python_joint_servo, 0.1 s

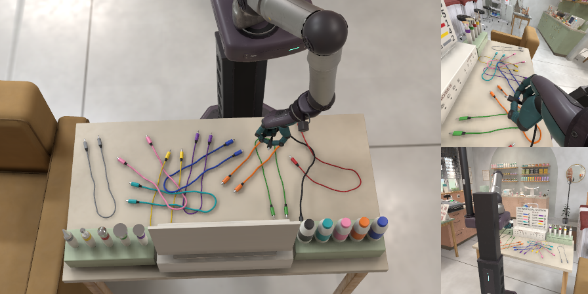R joints -14 59 11 124 107 -50 41, 347 -18 980, 33 -17 -93, -48 -88 -1, 0, tips 18 37 105, 18 59 107, 6 45 62, -10 42 56, -22 41 51. Torso joints 915. Base. Camera 1097 -319 2581, -44 8 -90, 22 98 -1
arm.servo_j([-0.240, 1.023, 0.200, 2.159, 1.873, -0.879, 0.718])
arm.gripper.move(0.000)
arm.move_thumb(0.018, 0.037, 0.105)
arm.move_index(0.018, 0.059, 0.107)
arm.move_middle(0.006, 0.045, 0.062)
arm.move_ring(-0.010, 0.042, 0.056)
arm.move_little(-0.022, 0.041, 0.051)
torso.move(0.915)
base.move(0.000, 0.000, 0.000)

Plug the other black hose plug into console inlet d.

arm.servo_j([-0.135, 0.933, 0.130, 2.147, 1.768, -0.853, 0.533])
arm.move_thumb(0.020, 0.056, 0.094)
arm.move_index(0.022, 0.040, 0.095)
arm.move_ring(-0.010, 0.043, 0.056)
arm.move_little(-0.021, 0.040, 0.051)
